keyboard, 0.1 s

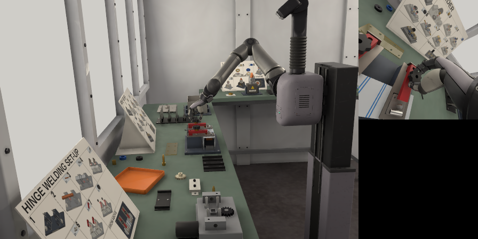R 65 439 1655, 1 100 -1, -96 1 29, 24, tips 12 21 104, 19 59 105, 4 58 105, -8 36 47. Base. Camera 1403, -1 25 97, 100 5 0

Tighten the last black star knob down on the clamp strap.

> e12 x15
